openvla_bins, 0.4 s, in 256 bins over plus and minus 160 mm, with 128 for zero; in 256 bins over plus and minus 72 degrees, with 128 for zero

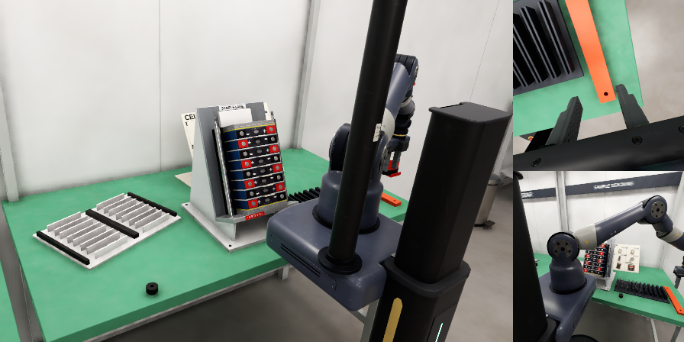R 501 -16 1582, -9 92 39, 81 -17 57, 45. Base. Camera 704, 8 -91 -40

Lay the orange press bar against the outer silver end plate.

121 174 155 128 128 128 105 128 128 128
